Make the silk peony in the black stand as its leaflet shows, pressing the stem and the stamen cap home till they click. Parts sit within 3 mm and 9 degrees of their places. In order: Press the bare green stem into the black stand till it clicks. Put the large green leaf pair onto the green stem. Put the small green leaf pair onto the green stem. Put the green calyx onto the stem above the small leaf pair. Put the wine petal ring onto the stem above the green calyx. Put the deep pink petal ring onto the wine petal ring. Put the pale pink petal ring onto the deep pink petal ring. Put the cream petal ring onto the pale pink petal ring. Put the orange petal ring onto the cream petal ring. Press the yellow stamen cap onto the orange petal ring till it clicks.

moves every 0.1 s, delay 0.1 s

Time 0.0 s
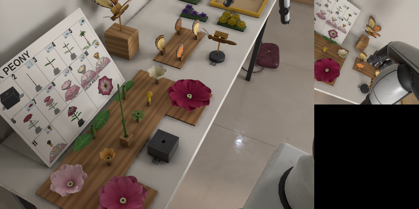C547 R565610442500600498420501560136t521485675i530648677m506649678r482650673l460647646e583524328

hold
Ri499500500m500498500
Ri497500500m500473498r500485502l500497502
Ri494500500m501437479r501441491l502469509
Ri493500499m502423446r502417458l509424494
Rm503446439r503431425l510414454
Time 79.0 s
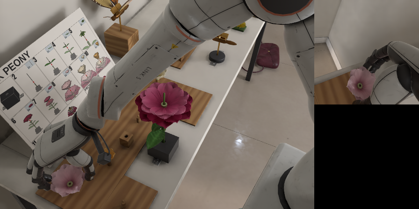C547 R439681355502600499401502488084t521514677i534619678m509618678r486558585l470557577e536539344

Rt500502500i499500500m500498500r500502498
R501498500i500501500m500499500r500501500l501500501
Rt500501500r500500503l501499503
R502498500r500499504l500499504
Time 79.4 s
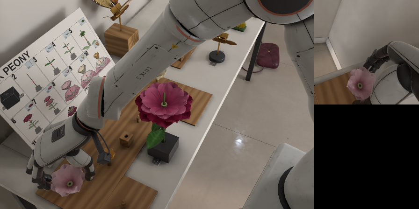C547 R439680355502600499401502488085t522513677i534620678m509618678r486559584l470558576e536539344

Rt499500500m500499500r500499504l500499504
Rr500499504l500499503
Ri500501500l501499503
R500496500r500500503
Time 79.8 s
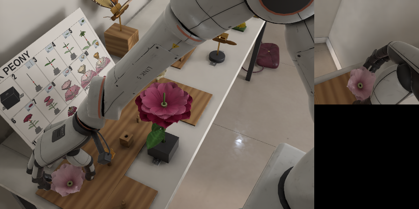C547 R439680355502600499401502488085t521513677i534620678m509618678r486557589l470556581e536539343

R500490500
R501482500l500500501
R502474500t501501500i500499500m500502500
R505469501r500500499
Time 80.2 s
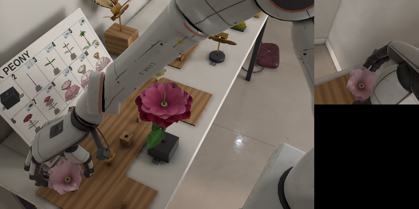C547 R439674355502600499401501488085t521513677i534621678m509618678r486558591l470556582e540536342

R510466505t501502500m500499500l500500499
R517463508t500503500r499500498l501501498
R522459511t500502500r499500498
R525456513
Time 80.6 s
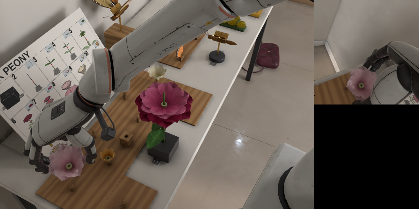C547 R445658358501600499401501488084t521514677i534621678m509617678r486558589l470556581e553530339

R525456513t500501500
R525455513
R525456515t500500499r500500501l500500501
R526457516r500500502l500499501
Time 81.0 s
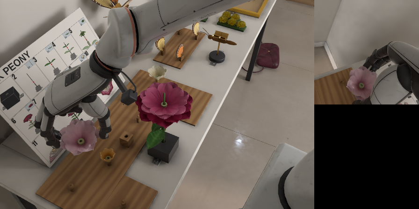C547 R455639364500600499401500488084t521514677i534621678m509617678r486558589l470557581e570525335

R528460517l500499502
R533464518t500501500m500499500
R538471520i500498500r500500501
R542478523r500500501
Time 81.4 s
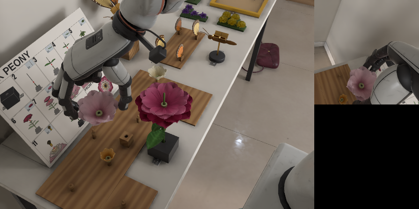C547 R469623371500600499401500488084t521513676i534620678m509616678r486557591l469556583e583524328

R544484525i500499500
R547490525r500500501l501500501
R549496523
R545500521
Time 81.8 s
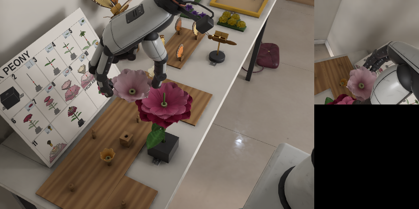C547 R489619381500600499401500488084t521513676i534620678m509616678r486557592l470555583e591524321

R539504519
R528510515
R516515509
R507514504
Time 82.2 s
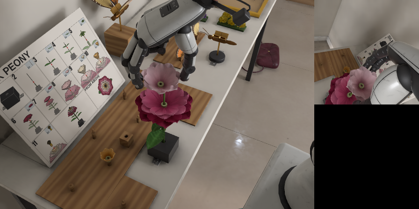C547 R501621387500600499401500488083t521513676i534620678m509616678r486557592l470555584e591525318

R503507501
hold
hold
hold
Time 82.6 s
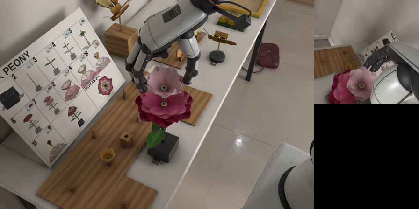C547 R502624387502600499401501488083t521513676i534620678m509616678r486557592l470555584e591524319

hold
R500500501
hold
hold
R500500500
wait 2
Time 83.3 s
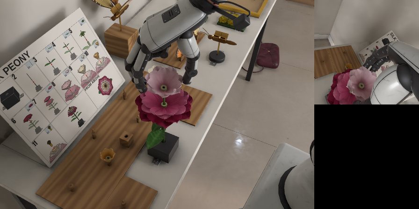C547 R502625388502600499401502488083t521513676i534620678m509616678r486557592l470555584e590524319

R501502500
R501503500
R501505500
R501506500
R501507500
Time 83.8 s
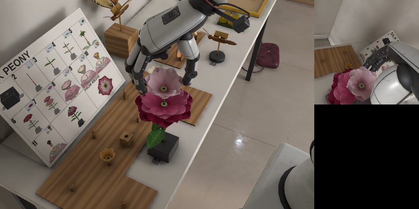C547 R502626388502600499401502487083t521513676i534620678m509616678r486557592l470555584e590524319

R501508500
hold
hold
R500499500
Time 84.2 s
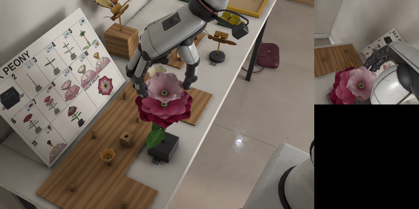C547 R502629388502600499401502488083t521514676i534620678m509616678r486557592l470555584e589524320

hold
R500501500
R501506500
R501512500
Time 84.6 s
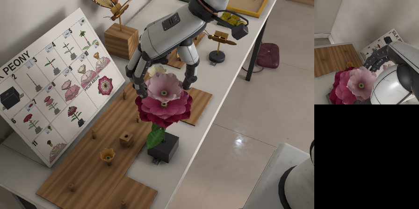C547 R502630388502600499401502487083t521514676i534620678m509616678r486557592l470555584e589524321

R501515500
R500514500
R500509500t500498501i500502500m500503500r500500501
Rt500493501i500507500m500509500l500500501
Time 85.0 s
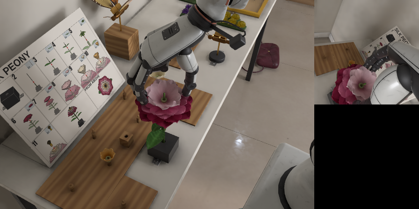C547 R502636388502600499401502487084t521513676i534620678m509617678r486557592l470555584e587524323

Rt500490500i500510500m500513500r500500501
Rr500500501
Rt500495500
Rt500498500m500502500
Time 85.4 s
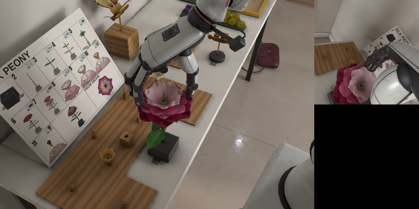C547 R502636388502600499401502488105t521503677i534630678m509629678r486557594l470555585e587524323

hold
hold
hold
hold
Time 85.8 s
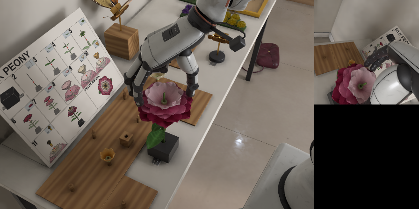C547 R502636388502600499401502488106t521503677i534630678m509630678r486557594l470555585e587524323

R500490500
R500479501
R500471510t500501500i500499500
R500472523t500502500i500498500m500498500
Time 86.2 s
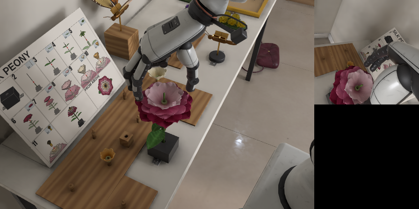C547 R502628389501600500401501487106t521503677i534630678m509630678r486557594l470555585e589524321

R498481538t500503500i500499500
R497493549t500502500i500498500
R498500554i500499500
R499501553t500505500i500497500m500497500r500500498l501500498
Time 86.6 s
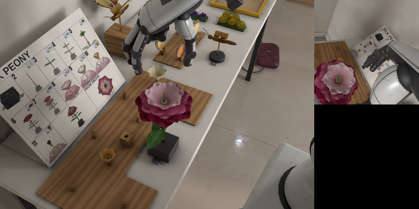C547 R501623408502600499401501487101t521505677i534628678m509628678r486557594l470555585e580524334

R499501549t500504500i500496500m500496500r500499500l501500500
R498502548i500498500m500498500r500500499
R497504548i500498500m500498500r500500501l500500501
R496507549t500501500
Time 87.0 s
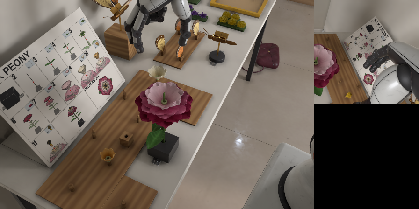C547 R500624430502600498401502487094t521509677i534625678m509625678r486557593l470555584e573527351

R496513549t500505500i500497500m500497500r500500499l500500499
R496520546t500504500i500496500m500496500r500500501l501500500
R497530540t500502500i500498500m500498500r500500501
R497537533t500506500i500496500m500496499r500501498l500501498
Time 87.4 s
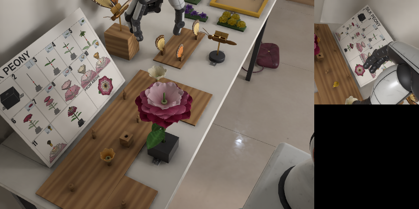C547 R499631448502600498401502487087t521513677i534621678m509621678r486557593l470555584e568533365

R498542525t500501500i500499500m500499500r500501500l500500501
R500544519t500504500i500497500m500497500r500500499l500500499
R501547513t500498500i500499500m500500501r500499502l500499501
R500549509i499500500
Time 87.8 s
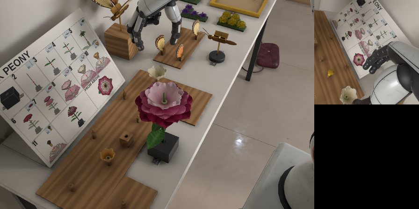C547 R498652459502600498401502487081t521516677i534618678m509619678r486557593l470555584e563545382

R499546504i500501500m500501500r500500501
R499540501501500501500
R500529500
R501520500
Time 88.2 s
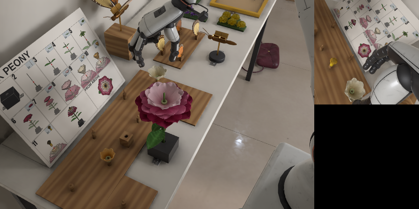C547 R498670461502600498401501487084t521514677i534619678m509619678r486557594l469555584e560551389

R501509500
hold
hold
hold
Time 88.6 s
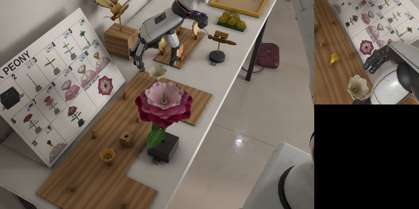C547 R498673461501600498401501487084t521514677i534619678m509619678r486557594l469555584e560552390

hold
hold
R500498498
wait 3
R501504499t500502500i500499500m500499500
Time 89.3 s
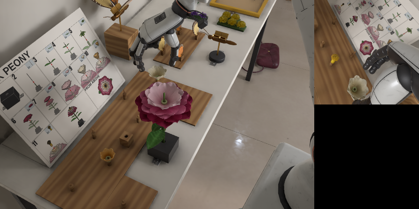C547 R498672461501600499401501487084t521514677i534619678m509619678r486557594l469555584e560552389

R502509499t500506500i500497500m500497500r500500497l501501498
R502512499t500501500i500499500m500499500r499500500l501500500
R501512499t500504500i500498500m500497500r500500499l501500500
R501512499t500501500i500498500r500500502l500500502
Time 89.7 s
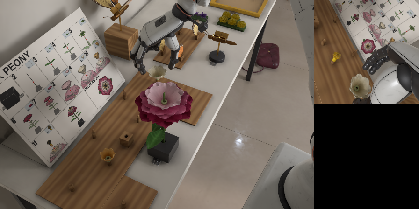C547 R498677461501600498401501487079t521517677i534617678m509618678r486557593l470555584e560554391

R500511499t500502500i500499500r500500501l500500501
R500505499t500506500i500496500m500497500r500501498l500501498
Rt500499500i500499500m500499500r500501500l501500500
Rt500498500r500500501l500500501
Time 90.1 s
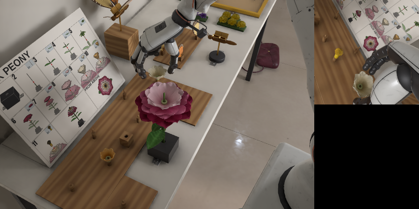C547 R498681461501600498401501487074t522520677i534615678m509615678r486557593l470556584e559555392

Rt500501500i500497500m500497500
Rt500504500i500495500m500495500
Rt500505500i500495500m500495500
Rt500504500i500495500m500495500l501500500
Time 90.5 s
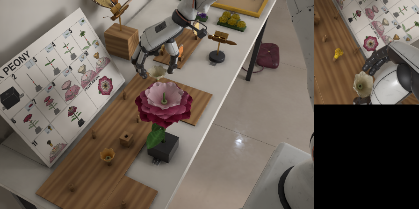C547 R498680461501600499401501487067t522522677i534611678m509611678r486557594l469555585e559555392

Rt500499500i500499500m500499500
Rt500503499i500498499m500498499r500500499l501500499
Rt500508499i500497500m500497499r500500496l500500496
Rt500511499i500495500m500495499l501500496
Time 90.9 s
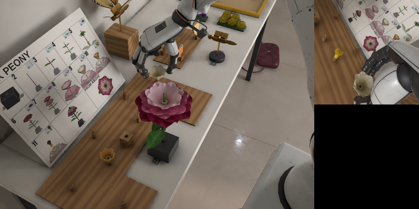C547 R498680461501600499401501487063t522524676i534608678m509608678r486557594l470555584e559555392

Rt500509499r500500496l501501496
Rt500509499i499494499m500494499r500500496l501501496
Ri499494499m500494499r500500496
Rr500501496l500501497
